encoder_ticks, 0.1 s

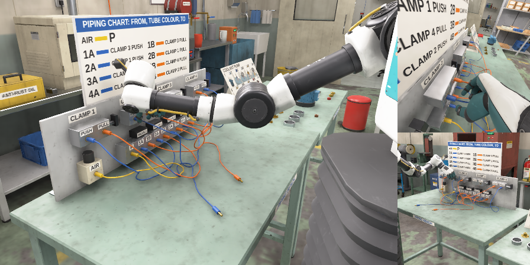R joints 54 2 44 -44 -92 123, 635 -388 187, 40 -23 -89, -49 -87 0, 14, tips 15 26 124, 15 67 125, 7 44 74, -10 40 66, -21 39 60. Torso joints 389. Base. Camera 353 537 528, 10 -92 -38, -99 -11 1
2662,2069,2543,1549,998,3453,14,15,26,124,15,67,125,7,44,74,-10,40,66,-21,39,60,389,0,0,2048

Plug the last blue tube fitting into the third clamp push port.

2625,2061,2646,1540,946,3411,14,15,26,124,15,68,125,6,44,74,-10,41,66,-21,39,59,389,0,0,2048
